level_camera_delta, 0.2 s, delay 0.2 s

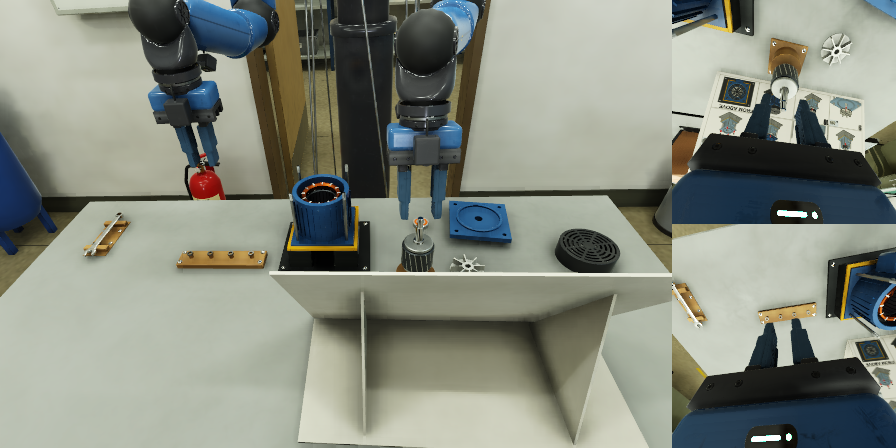R -250 324 603, 0 100 0, 100 0 -4, 23. L 103 355 468, -1 97 -25, 100 -1 -4, 36. Camera 525, -4 63 78, 100 6 0

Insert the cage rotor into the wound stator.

R500500500 L500508493500500500500
